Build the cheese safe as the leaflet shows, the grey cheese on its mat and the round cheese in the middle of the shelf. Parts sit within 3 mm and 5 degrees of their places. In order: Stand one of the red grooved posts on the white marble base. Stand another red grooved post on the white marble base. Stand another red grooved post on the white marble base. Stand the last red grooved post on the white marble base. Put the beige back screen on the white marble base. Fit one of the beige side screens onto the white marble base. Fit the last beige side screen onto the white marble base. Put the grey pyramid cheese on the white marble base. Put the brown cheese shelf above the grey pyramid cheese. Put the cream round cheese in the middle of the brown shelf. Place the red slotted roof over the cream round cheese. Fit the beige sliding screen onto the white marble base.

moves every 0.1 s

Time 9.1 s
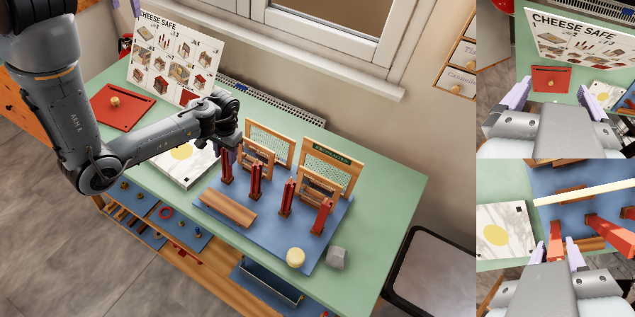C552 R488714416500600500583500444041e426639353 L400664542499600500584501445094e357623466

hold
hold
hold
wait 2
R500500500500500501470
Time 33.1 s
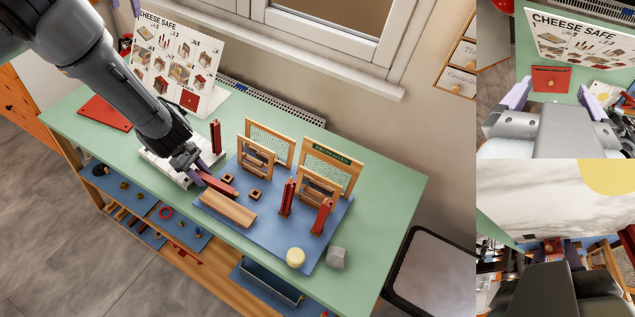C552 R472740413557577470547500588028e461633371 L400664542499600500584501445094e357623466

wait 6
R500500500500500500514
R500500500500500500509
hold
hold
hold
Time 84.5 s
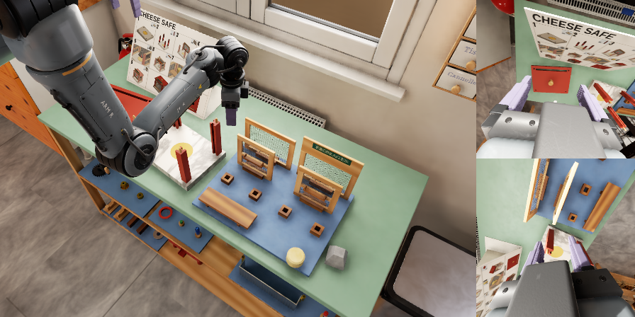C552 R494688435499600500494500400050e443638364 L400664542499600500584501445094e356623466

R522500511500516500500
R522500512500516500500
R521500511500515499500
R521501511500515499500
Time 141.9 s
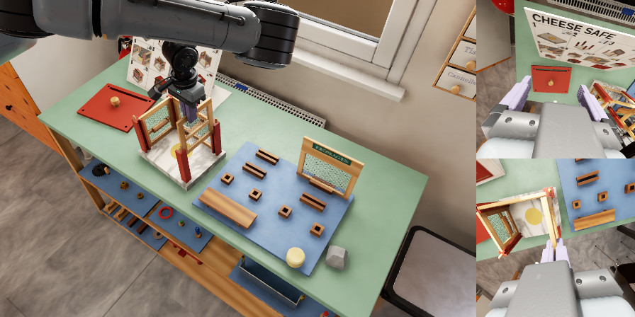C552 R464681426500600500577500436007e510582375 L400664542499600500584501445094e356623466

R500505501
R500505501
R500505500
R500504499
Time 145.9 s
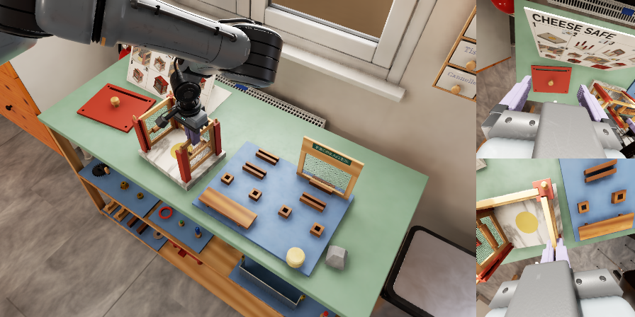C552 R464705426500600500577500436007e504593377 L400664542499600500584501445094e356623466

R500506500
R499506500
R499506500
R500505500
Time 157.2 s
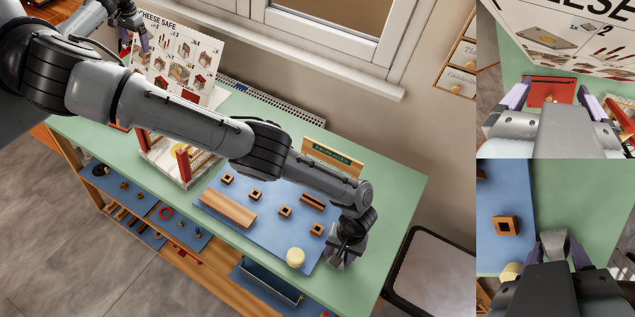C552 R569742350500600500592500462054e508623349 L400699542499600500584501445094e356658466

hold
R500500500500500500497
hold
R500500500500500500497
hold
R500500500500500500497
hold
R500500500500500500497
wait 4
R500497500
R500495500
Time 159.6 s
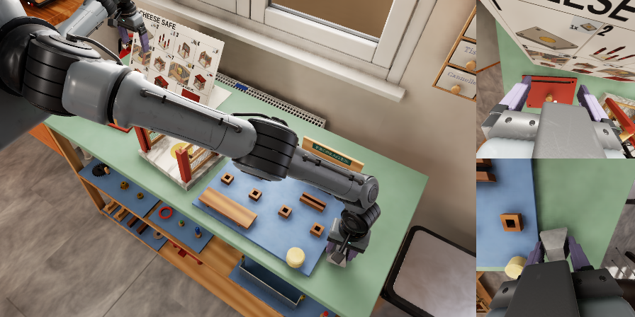C552 R569737350500600500592500462049e510617345 L400699542499600500584501445094e356658466

R500493500e501491499 L500494500e500494500
R501486500e501484500 L501487500e500486500
R501480500e500479499 L501480500e500481500
R500476500e501476496 L500476500e501479500
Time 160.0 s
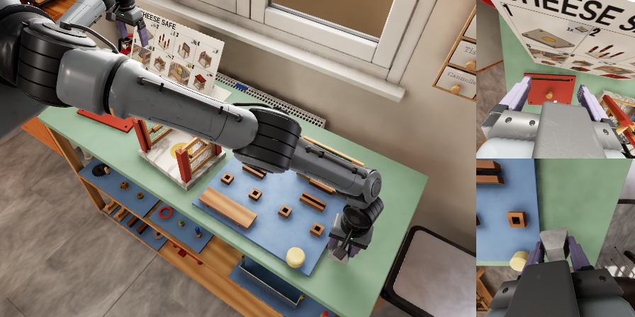C552 R569731350500600500592500462049e511611345 L400693542499600500584501445094e357653466

R500476499e501476496 L500476500e501479500
R500478500e500479499 L500479500e501480500
R500480501e500480500 L500481500e500480500
R500481500e500480500 L500481500e500480500
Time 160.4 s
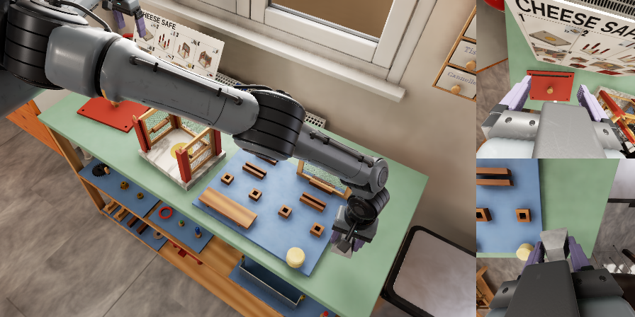C552 R569721350500600500592500462049e511601344 L400683542499600500584501445094e357644466

R500480500e500480499 L500480500e500480500
R500480500e500480499 L500480500e500480500
R500481499e500481500 L500481500e500480500
R500480500e500480500 L500481500e500480500
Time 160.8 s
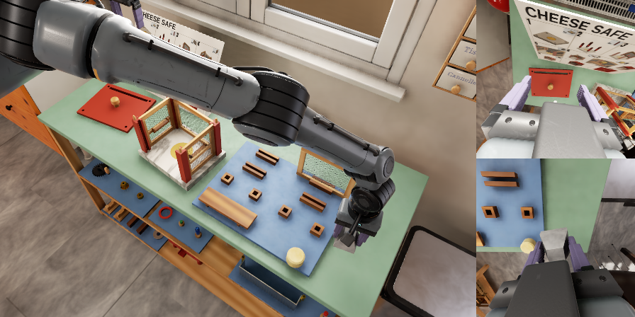C552 R569711350500600500592500462049e511592344 L400673542499600500584501445094e357635466

R501480500e500480500 L500481500e499480500
R501480500e500481500 L500481500e499480500
R500482500e500482501 L500482500e499480500
R500486500e499485504 L500486500e498481500
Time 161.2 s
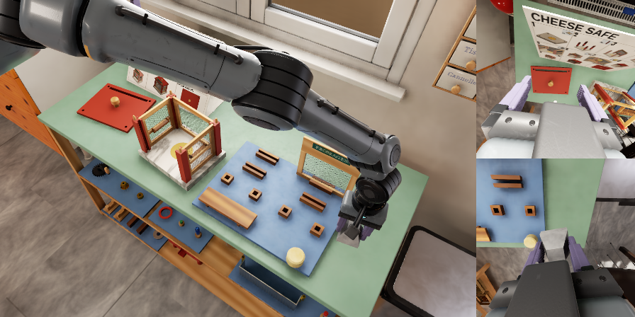C552 R569703350500600500592500462049e511584344 L400665542499600500584501445094e357627466

R500492500e499492504 L500493500e498487500
hold
R500500500
hold
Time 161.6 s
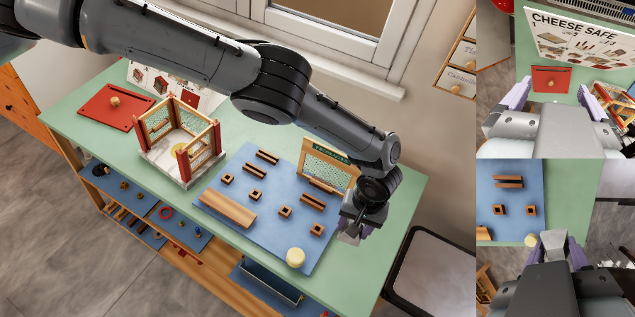C552 R569702350500600500592500462049e510582345 L400665542499600500584501445094e356624466

hold
R499499501
R496498503500501500500 L500499500
R492497506
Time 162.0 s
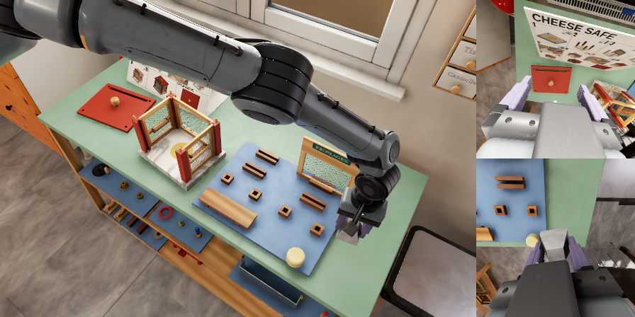C552 R568702351500600500592500461049e511581344 L400664542499600500584501445094e356624466

R489497509
R485497513500501500500
R480497517500502500500
R476496520500502500500
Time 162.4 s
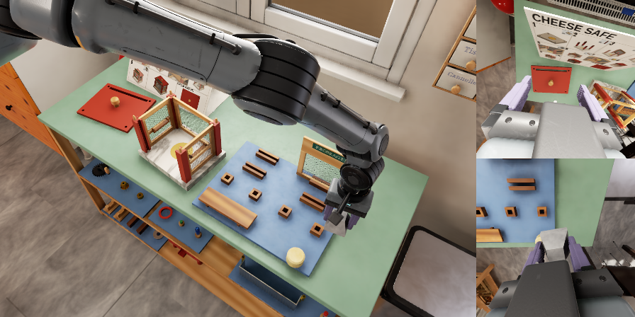C552 R561701356500600500591500459049e511577339 L400664542499600500584501445094e356624466

R474495522500502500500
R473494522500503500500
R473494520
R474495520501502501500
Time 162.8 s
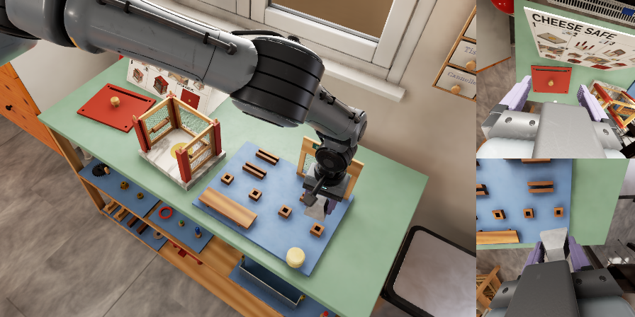C552 R548698366500600500590500456049e511572334 L400664542499600500584501445094e356624466

R474495519501502501500
R473496519500502500500
R474496520500503500500
R474495521
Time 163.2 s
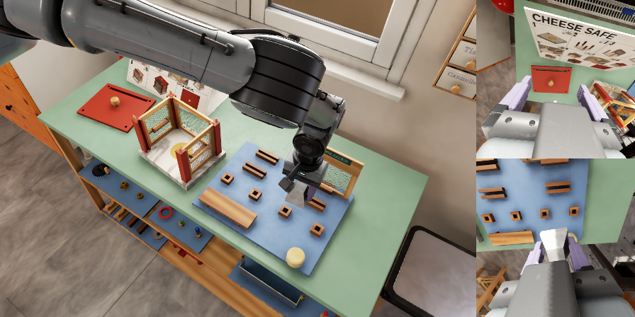C552 R537696375500600500588500453049e510571332 L400664542499600500584501445094e356624466

R472495520500502500500
R471496521500502500500e502498505
R473497522500502501500
R476495523500502501500
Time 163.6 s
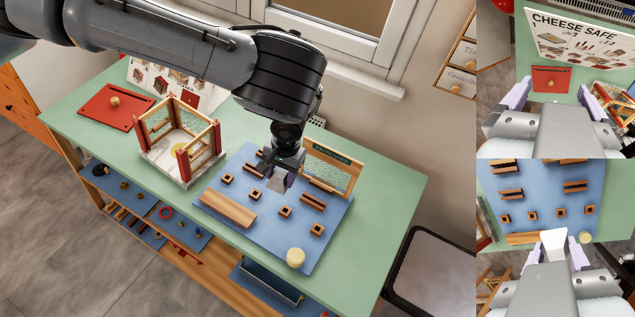C552 R526695383500600500587500450049e511570334 L400664542499600500584501445094e356623466

R475494521500502500500
R474494520500502500500
R473494520500502500500
R473495521500502500500
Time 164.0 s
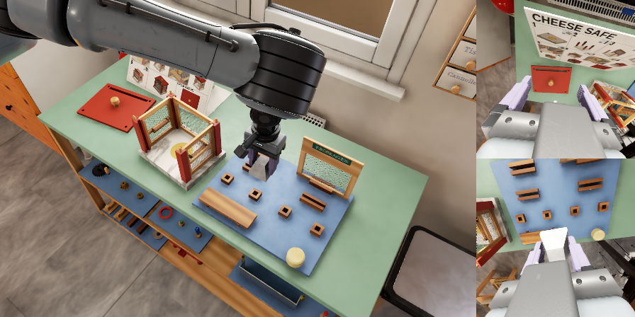C552 R513692393500600500585500447049e512572337 L400664542499600500584501445094e356623466

R473496521500503501500
R474496522
R474496521500502500500
R475497520e502505519
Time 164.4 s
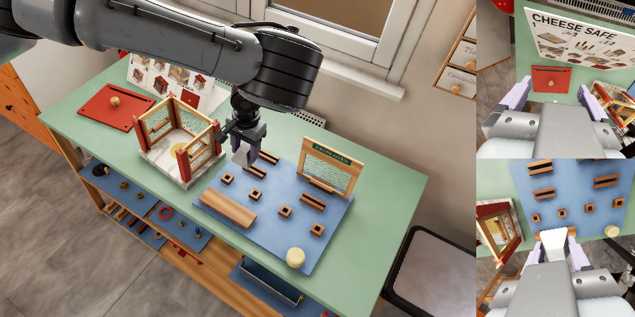C552 R501691402500600500583500444049e512575343 L400664542499600500584501445094e356623466

R474497520500502500500
R474496523
R474497523500501500500
R474498522500501500500
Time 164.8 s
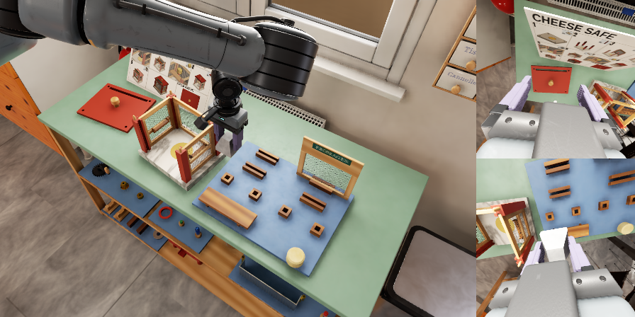C552 R490689412500600500582500443049e513578353 L400664542499600500584501445094e356623466

R474499521500501500500
R474499521500502500497
R475500521e497508528
R475500521500501500500
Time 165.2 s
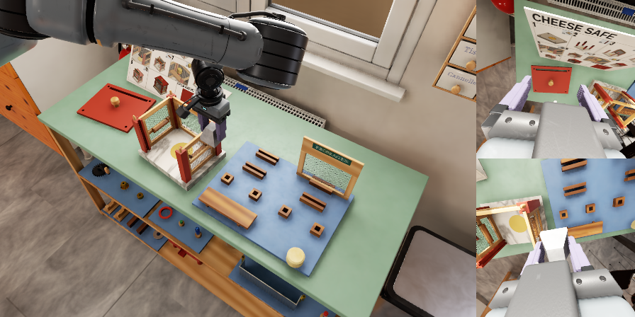C552 R479689421500600500581500441049e511582364 L400664542499600500584501445094e356624466

R475499521500501500500
R474499520
R474500521500501501500
R473501520500502501500
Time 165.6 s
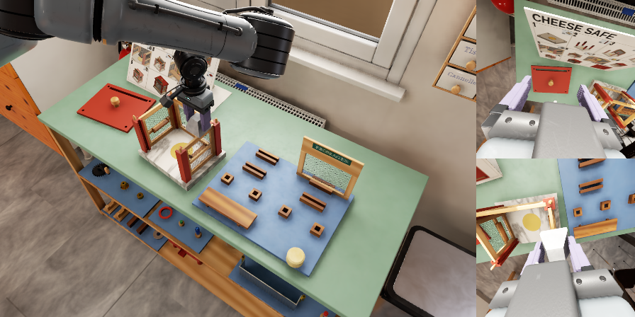C552 R467689430499600500579500439049e508587375 L400664542499600500584501445094e357624466

R472501520
R472500522500501500500e486508531
R473501523500501500500e485506532
R474505522500501500500
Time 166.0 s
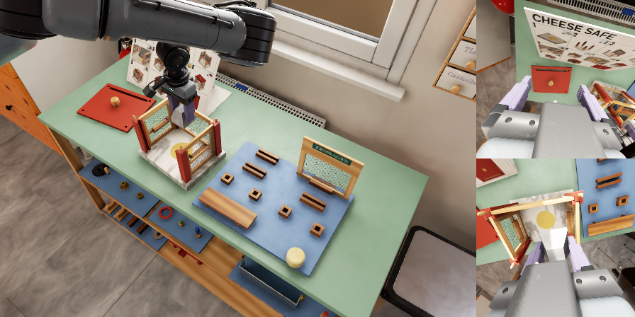C552 R455690440500600500578500438049e502591388 L400664542499600500584501445094e356624466

R478513518500501500500
R484521515500501500500
R491524510
R495523504
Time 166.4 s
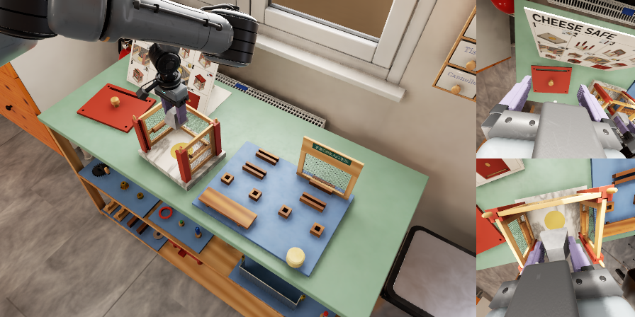C552 R449699445500600500578500437049e495597396 L400664542499600500584501445094e356624466

R498517501
R499511501
R499505501
hold
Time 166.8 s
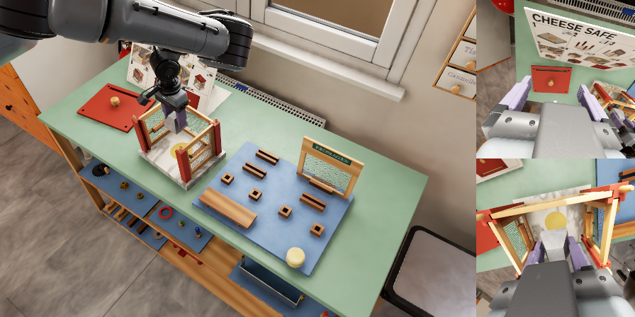C552 R448704446500600500578500437049e492599396 L400664542499600500584501445094e356624466

hold
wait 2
R500503500
R500508500
R499512499
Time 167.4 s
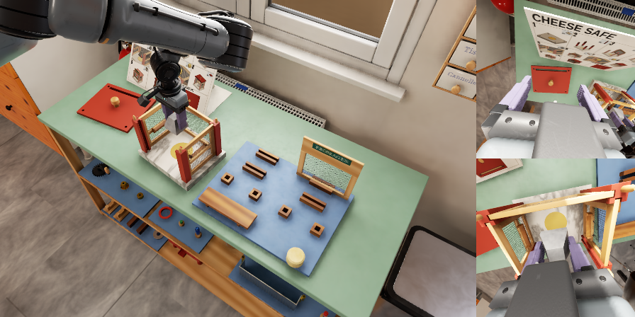C552 R448705446500600500578500437049e492600396 L400664542499600500584501445094e356624466

R499516499e494505503
R500522500e492507504
R501526501e490510503 L500500500
R502527500e490511501
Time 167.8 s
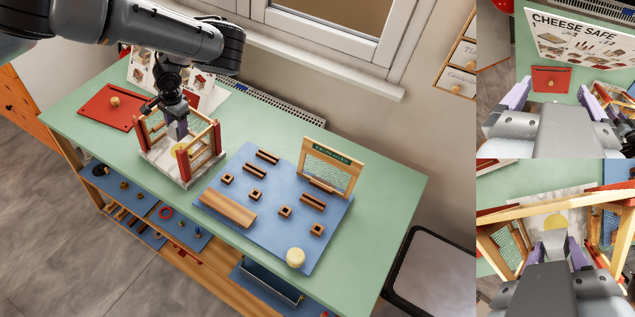C552 R448715446499600500578500437049e488604397 L400664542499600500584501445094e356624466

R502527499e489511501
R501527499e488512501
R501527499e487512502
R500523500501500499500e488510502
